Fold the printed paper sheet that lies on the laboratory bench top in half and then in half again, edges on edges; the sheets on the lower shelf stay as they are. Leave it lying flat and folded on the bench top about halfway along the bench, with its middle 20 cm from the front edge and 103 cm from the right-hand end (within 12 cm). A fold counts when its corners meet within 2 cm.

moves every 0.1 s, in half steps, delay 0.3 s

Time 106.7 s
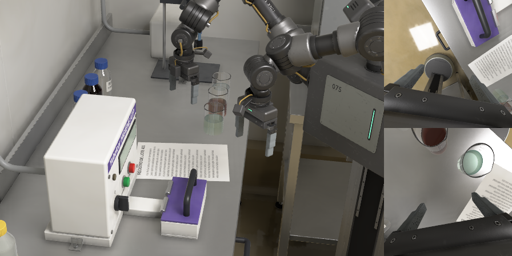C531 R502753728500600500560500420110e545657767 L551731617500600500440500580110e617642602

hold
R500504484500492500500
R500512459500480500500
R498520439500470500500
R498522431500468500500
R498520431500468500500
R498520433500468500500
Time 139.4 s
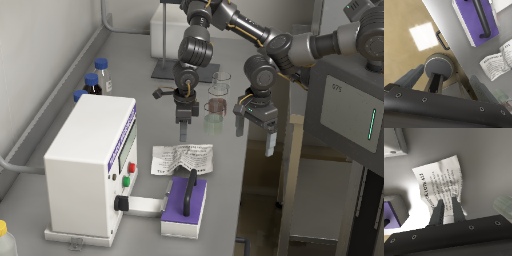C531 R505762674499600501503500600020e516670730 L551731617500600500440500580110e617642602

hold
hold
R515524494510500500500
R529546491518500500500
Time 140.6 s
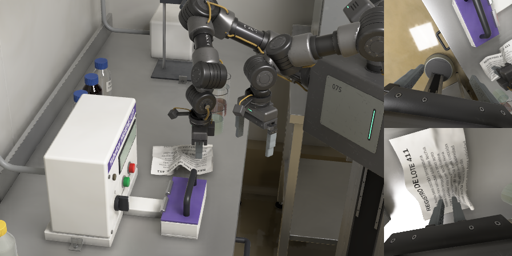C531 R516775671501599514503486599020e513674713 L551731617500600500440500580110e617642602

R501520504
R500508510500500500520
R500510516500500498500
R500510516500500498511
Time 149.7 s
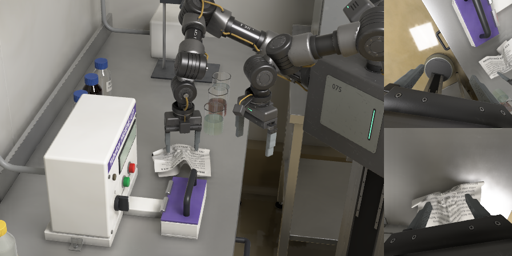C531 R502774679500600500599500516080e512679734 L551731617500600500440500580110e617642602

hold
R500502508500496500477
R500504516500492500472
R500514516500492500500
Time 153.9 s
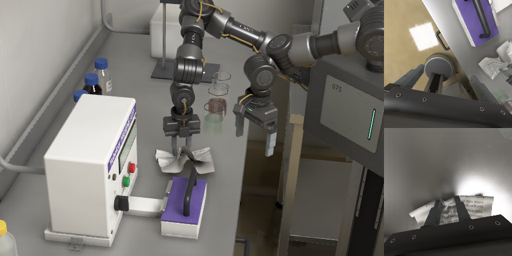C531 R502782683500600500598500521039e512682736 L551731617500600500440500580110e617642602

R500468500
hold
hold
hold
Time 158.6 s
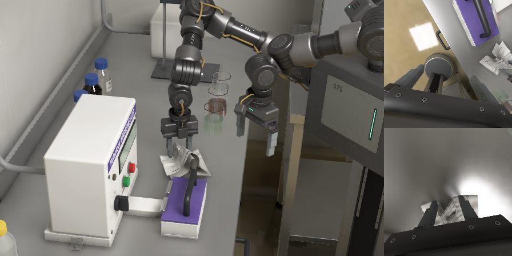C531 R500783682500600500596500527050e511682734 L552731617500600500440500580110e617642602

R497522505502500500497
hold
R497516503502500500493e494514501
R497502503e499504502
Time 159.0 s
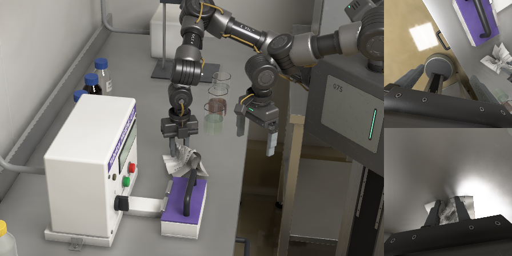C531 R500783682500600500597500526032e511682734 L552731617500600500440500580110e617642602

R497492503500500500490
R499484502
R502478501500500500495
R504478499
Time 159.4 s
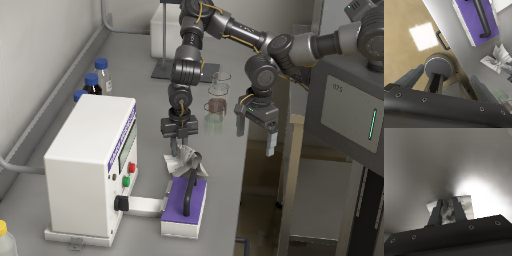C531 R500783682500600500596500526023e511682734 L552731617500600500440500580110e617642602

R502484500500500500497
R500492500
R500500500502500500504
R500500500
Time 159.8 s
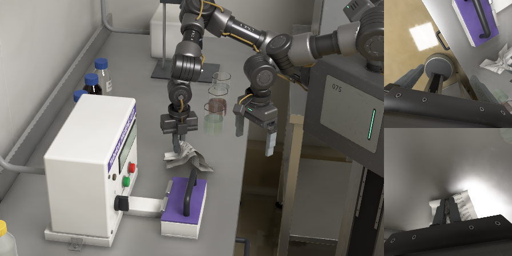C531 R500779682500600500596500526009e512680735 L551731617500600500440500580110e617642602

hold
hold
hold
R500500500 L500500500
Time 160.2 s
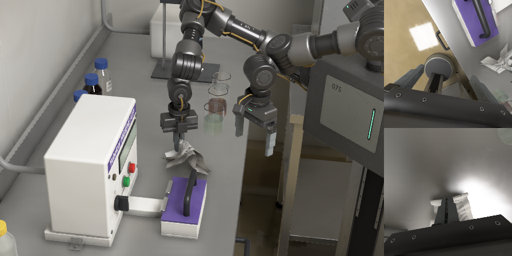C531 R500778682500600501596499526004e512679735 L551731617500600500440500580110e617642602

hold
hold
R500498500500500500495
R500498500498500500500
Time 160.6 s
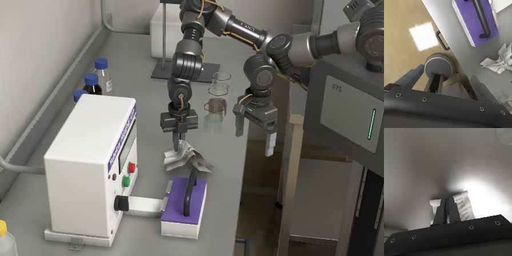C531 R500778682500600501596499526008e512679735 L551731617500600500440500580110e617642602

hold
hold
hold
hold
hold
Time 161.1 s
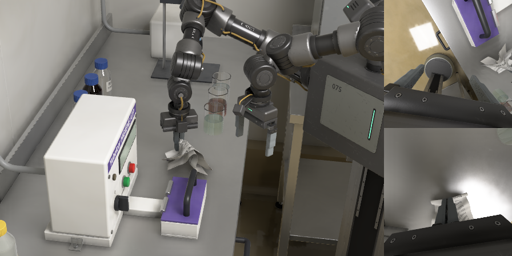C531 R500777682500600500596500526002e513679736 L551731617500600500440500580110e617642602

hold
R500500500500500500523
hold
hold
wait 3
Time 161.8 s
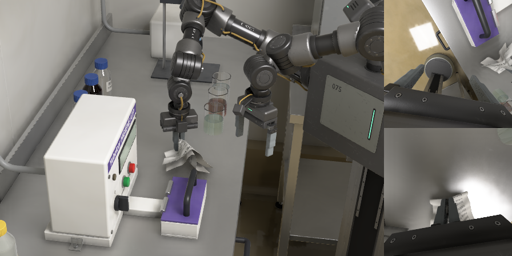C531 R500777682500600500596500526013e513679736 L551731617500600500440500580110e617642602

R500496500500500500525
R500490500
R500484500500500500540
R502476500500500500530
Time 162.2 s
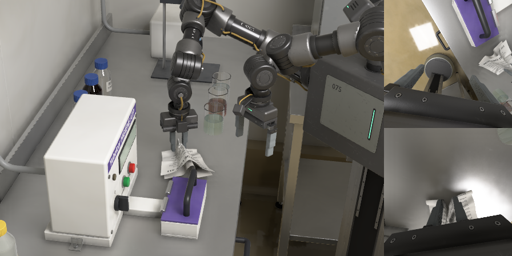C531 R500778682500600500596500526025e513679735 L551731617500600500440500580110e617642602

R503470495500500502540
R504466489500500502531
R507466478500500500500
R509470467
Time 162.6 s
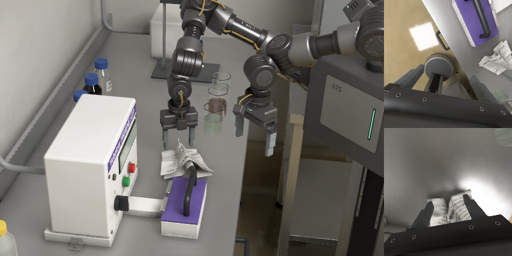C531 R499775682500600500596500526079e514677736 L551731617500600500440500580110e617642602

R509478469
R504490483
hold
hold
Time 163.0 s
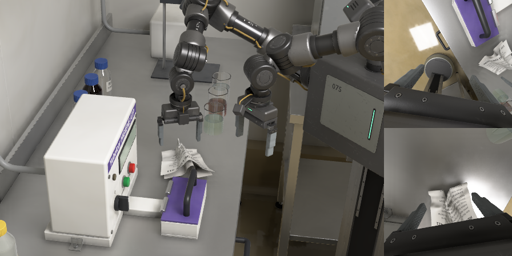C531 R501768679500600500597500526110e515673733 L551731617500600500440500580110e617642602

hold
R507510478500502500490
R514520456500502500480
R518526444500502500500
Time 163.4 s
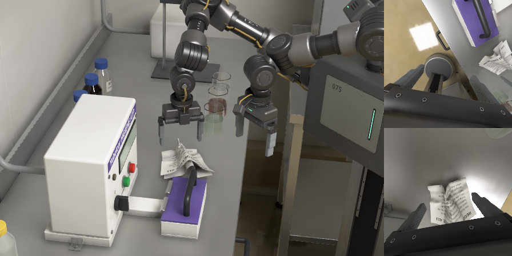C531 R501767676500600500596500526110e515672731 L551731617500600500440500580110e617642602

R515528449500502500485
R510528465500502500500
R506528482
R502530493
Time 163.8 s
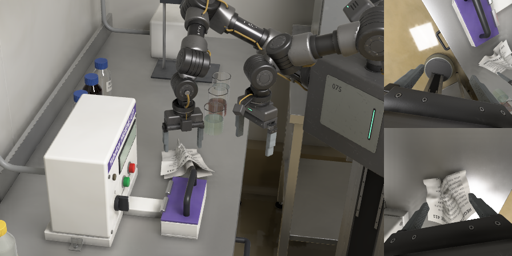C531 R503770670500600500597500525090e514673724 L551731617500600500440500580110e617642602

R501532498
R500530500e489526498
R500530500
R500530502
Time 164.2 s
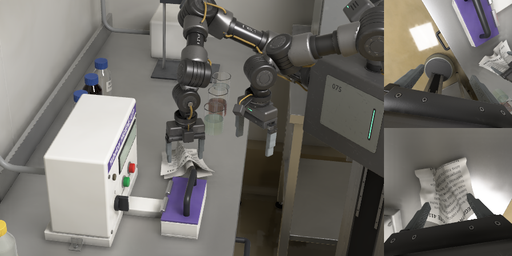C531 R505776665500600500597500524088e512676718 L551731617500600500440500580110e617642602

R500530502
R500520500
hold
hold
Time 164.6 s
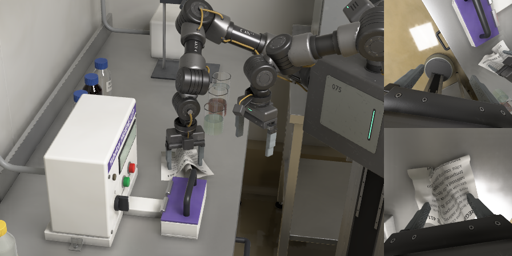C531 R505782665500600500597500524088e510680717 L551731617500600500440500580110e617642602

hold
hold
R500498500
R500480500
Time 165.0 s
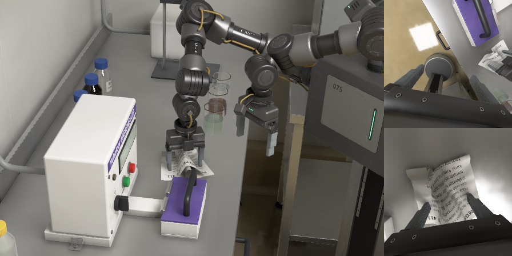C531 R505783665500600500597500524088e510681717 L552731617500600500440500580110e617642602

R496462499
R494458499
R496478499
R498504499
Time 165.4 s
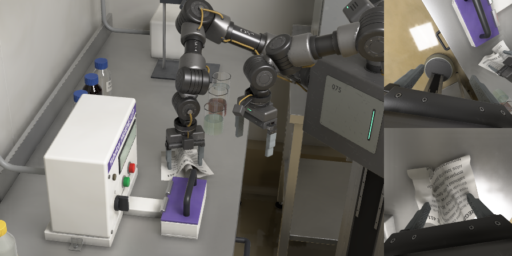C531 R505781665500600500597500524088e510679717 L551731617500600500440500580110e617642602

R498526499
R498534499
R500536500
R502532501
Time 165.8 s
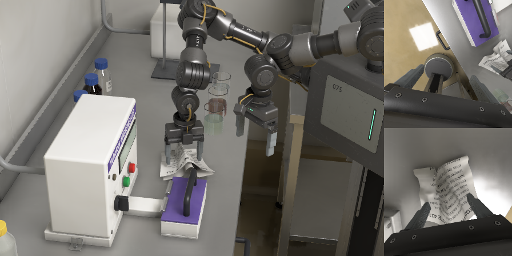C531 R504777664500600500597500524088e511677718 L551731617500600500440500580110e617642602

R502520500
R500518502
hold
hold
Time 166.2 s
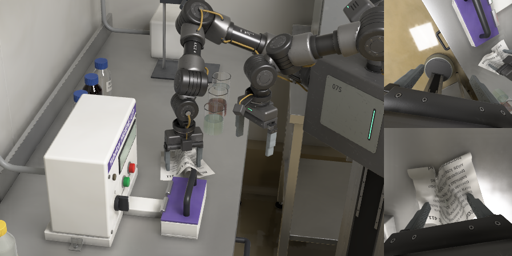C531 R504783664500600500597500524088e510680716 L551731617500600500440500580110e617642602

hold
R499518502500502500490
R499518502500502500490
R499518502500500500490
R499518502500500500490
